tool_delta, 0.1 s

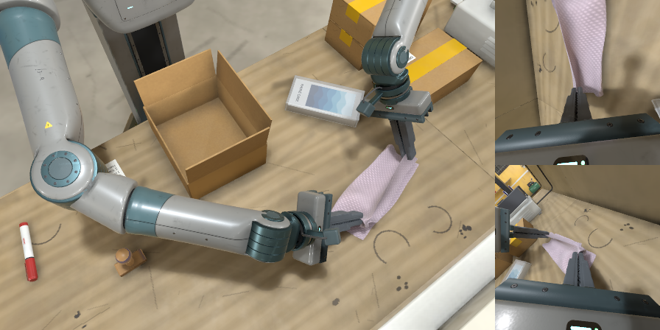R 220 757 289, 75 57 34, -7 58 -81, 2. L 368 762 452, 41 85 -34, -66 53 53, 2. Camera 809, -1 88 48, 100 1 0

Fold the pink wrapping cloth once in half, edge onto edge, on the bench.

R503507505500500500498 L500498507500500500498
